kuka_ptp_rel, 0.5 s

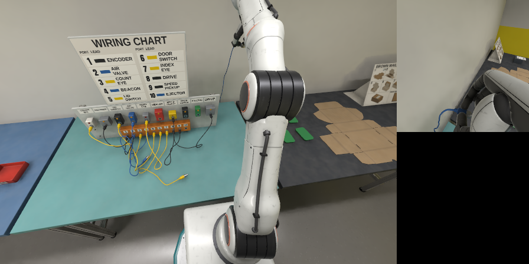R joints 9 26 52 -46 78 60, 803 -178 1308, 48 16 -86, 21 -98 -7, 0, tips 25 51 154, 26 81 157, 10 64 88, -14 61 79, -31 59 72. Torso joints 514. Base. Head -8 49. Camera 20 145 1578, 65 -9 -75, -14 -99 0

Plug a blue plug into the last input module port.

PTP_REL {A1 -0.03, A2 0.05, A3 -0.21, A4 -0.06, A5 0.19, A6 -0.11}
SET_torso({t1 10.6})
